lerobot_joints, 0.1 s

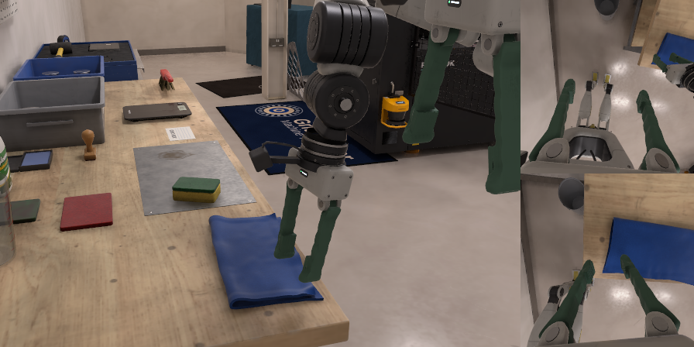R joints -37 141 59 126 -66 -3 159, 508 -266 75, 19 0 -98, 24 -97 5, 54. L joints 169 -2 -104 97 -66 48 -167, 433 -34 316, 0 0 -100, 0 -100 0, 124. Torso joints 442. Camera 744 380 490, -25 -89 -37, -96 27 -1
{"right_j1.pos": -36.6, "right_j2.pos": 141.1, "right_j3.pos": 59.5, "right_j4.pos": 125.6, "right_j5.pos": -66.4, "right_j6.pos": -3.4, "right_j7.pos": 158.6, "right_grip.pos": 43, "left_j1.pos": 168.7, "left_j2.pos": -1.7, "left_j3.pos": -103.9, "left_j4.pos": 97.4, "left_j5.pos": -66.1, "left_j6.pos": 47.7, "left_j7.pos": -166.8, "left_grip.pos": 100, "t1.pos": 441.8}

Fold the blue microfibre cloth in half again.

{"right_j1.pos": -38.7, "right_j2.pos": 145.6, "right_j3.pos": 61.0, "right_j4.pos": 116.7, "right_j5.pos": -70.6, "right_j6.pos": 5.0, "right_j7.pos": 165.4, "right_grip.pos": 43, "left_j1.pos": 168.8, "left_j2.pos": -1.7, "left_j3.pos": -103.8, "left_j4.pos": 97.5, "left_j5.pos": -66.2, "left_j6.pos": 47.7, "left_j7.pos": -166.7, "left_grip.pos": 100, "t1.pos": 441.3}
